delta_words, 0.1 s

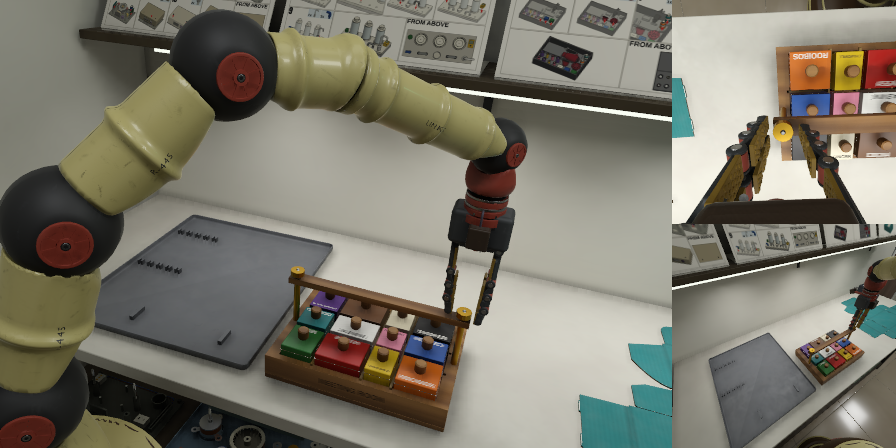R 248 507 738, 0 100 0, -94 0 34, 37. Base. Camera 1545, 3 45 89, 100 -6 0

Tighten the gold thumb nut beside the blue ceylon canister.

R right 0 close 37 B500500500
